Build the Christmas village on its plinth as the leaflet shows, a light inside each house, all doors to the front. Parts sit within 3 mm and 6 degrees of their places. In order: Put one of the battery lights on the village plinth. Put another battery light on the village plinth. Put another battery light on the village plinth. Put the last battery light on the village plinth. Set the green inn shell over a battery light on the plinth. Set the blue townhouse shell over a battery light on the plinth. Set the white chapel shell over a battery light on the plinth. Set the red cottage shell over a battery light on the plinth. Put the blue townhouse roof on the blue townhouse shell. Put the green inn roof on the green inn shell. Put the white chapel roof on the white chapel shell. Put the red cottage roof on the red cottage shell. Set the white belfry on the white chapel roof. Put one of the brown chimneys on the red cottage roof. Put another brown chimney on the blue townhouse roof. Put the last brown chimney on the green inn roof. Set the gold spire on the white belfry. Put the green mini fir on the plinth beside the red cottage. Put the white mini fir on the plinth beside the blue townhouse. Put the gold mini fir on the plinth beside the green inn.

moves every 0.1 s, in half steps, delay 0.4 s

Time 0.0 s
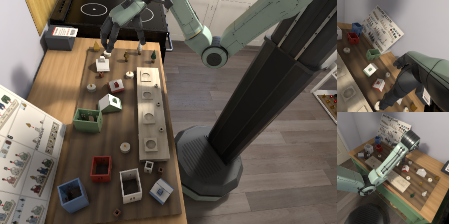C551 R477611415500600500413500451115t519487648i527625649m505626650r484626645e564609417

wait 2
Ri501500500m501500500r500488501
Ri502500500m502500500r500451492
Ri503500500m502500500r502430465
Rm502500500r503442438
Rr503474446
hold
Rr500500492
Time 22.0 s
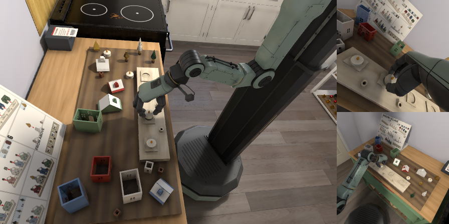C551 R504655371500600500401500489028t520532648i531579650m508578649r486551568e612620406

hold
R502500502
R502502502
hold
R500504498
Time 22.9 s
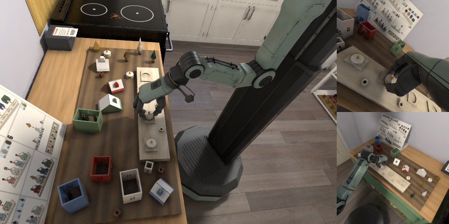C551 R504657371500600500401500489028t520532648i531579650m508578649r486551568e613620406

hold
R500502500
R500504500
R500504500
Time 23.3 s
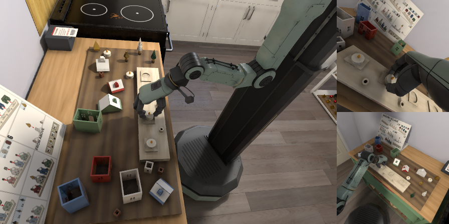C551 R505657371500600500401500489028t520532648i531579650m508578650r486552567e613620407

R500504500
hold
R500504500
R500500500
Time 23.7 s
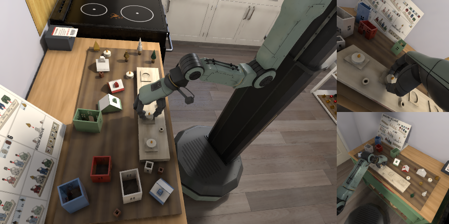C551 R504658371500600500401500489028t520532648i531579650m508578650r486552567e613620407

hold
hold
hold
hold
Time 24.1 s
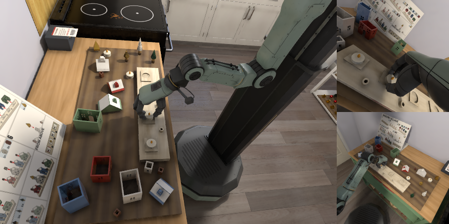C551 R504658371500600500401500489028t520532648i531579650m508578650r486552567e613620407

hold
Rt500505499i500497499m500498499
Rt500501500i500500501m500499500
Rt500499500i500501500m500501500
hold
Rt500499500i500501500m500501500
Rt500499500i500501500m500502500
Rt500495500i500506500m500506500r500500501
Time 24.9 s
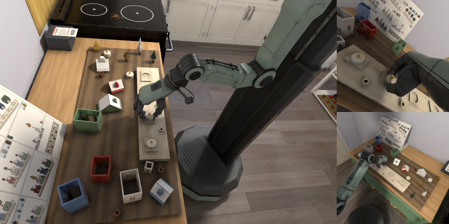C551 R504658371500600500401500489030t519531649i531580651m508579650r486552567e613620407

Rt500492500i500509500m500512500r500498506
Rt500490500i500511500m500512500
Rt500494500m500507500r500499506
Rr500499506
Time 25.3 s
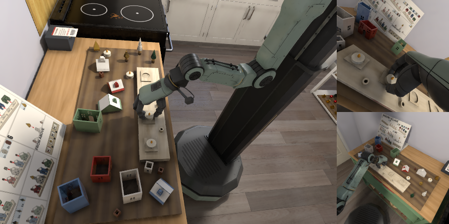C551 R504658371500600500401500489033t519529649i531581650m508580650r486552567e613620407

Rr500499506
hold
hold
R500496500r500500501
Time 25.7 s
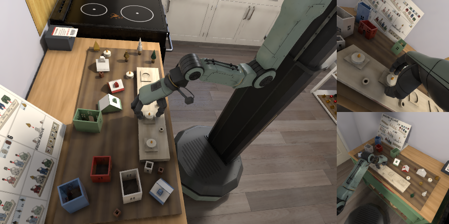C551 R504658371500600500401500489054t519520649i531593650m508593650r487550574e613620407

R500490498
R500480498
R500468500
R500454502500502500500
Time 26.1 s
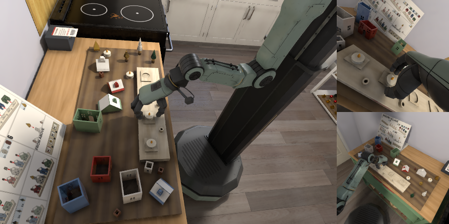C551 R504658371500600500401500489055t519519649i531593650m508593650r487549579e613620407

R499444506500504500500
R492446517500508500500
R484458533500516500500
R480474545500524498500
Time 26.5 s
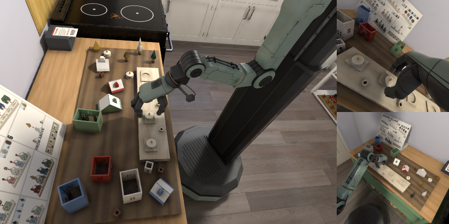C551 R504652371500600500401500489055t519519649i531593650m508593650r487549580e611620406

R478490552500526498500
R475498556502528500500
R477502554502528500500
R479504555502528500500
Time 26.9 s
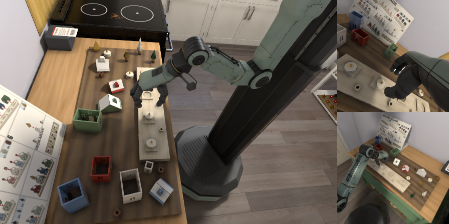C551 R502642376499600499400499499055t519519649i531593650m508593650r487549580e607620405

R479504557500528500500
R477502554500528500500
R475500554502528500500
R476500552502528500500
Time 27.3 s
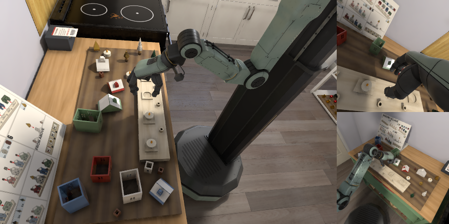C551 R497642389500600499402500520055t519519649i531593650m508593650r487549580e604620404

R476500550502528500500
R478500550502528500500
R480500553502528500500
R481500555502526500500
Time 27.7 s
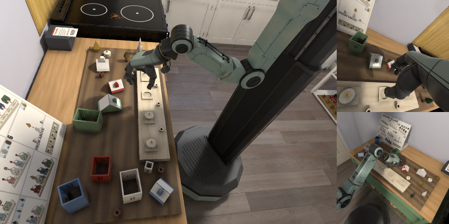C551 R492642401500600499409500541055t519519649i531593650m508593650r487549580e598620404

R481498555502526500500
R482498553500528500500
R479498555500528500500
R478504552502528500500
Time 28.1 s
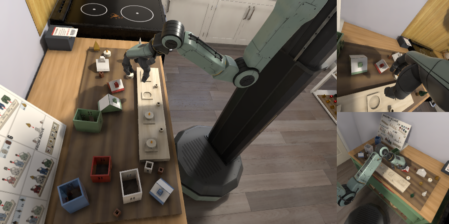C551 R487642412500600500420500560055t519519649i531593650m508593650r487549580e592619404

R478508550502528500500
R482522545502524500500
R485544538502520500500
R488562526502514500500
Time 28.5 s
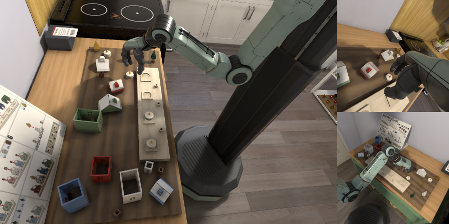C551 R483642425500600499434500575055t519519649i531593650m508593650r487549580e585617405

R493566513
R495560503500502500500
R498550498
R498536498
